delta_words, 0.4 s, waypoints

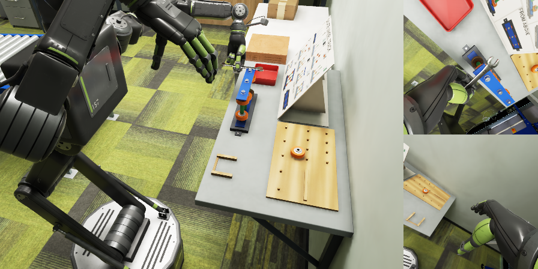R -46 316 552, 0 100 0, 96 0 -27, 96, tips 15 -12 123, 21 106 124, 4 106 125, -13 107 122, -28 104 102. L 119 646 1111, -24 31 -92, -15 -95 -28, 0, tips 17 -49 121, 24 -54 125, 6 -45 121, -10 -43 56, -22 -42 51. Base. Camera 1599, -2 67 75, 100 3 0

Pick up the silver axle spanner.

L right 8 down 1 near 1 tipaway 0t501486492i497513495m499504498r500500500l500500500 B500500500
